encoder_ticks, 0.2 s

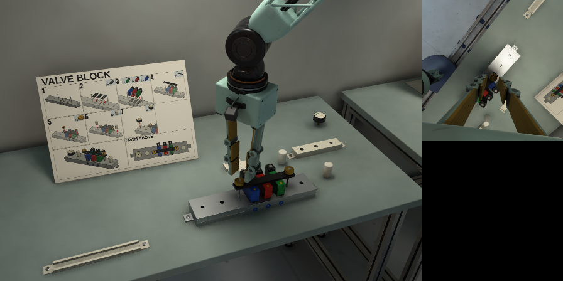R joints 39 28 112 0 40 109, 556 -433 131, -1 0 -100, 54 -84 0, 36. Torso joints 24. Camera 928 338 823, -28 -76 -58, -94 34 1
2495,2371,3322,2042,2502,3283,36,24

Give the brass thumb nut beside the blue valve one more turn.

2494,2383,3328,2050,2481,3255,36,24
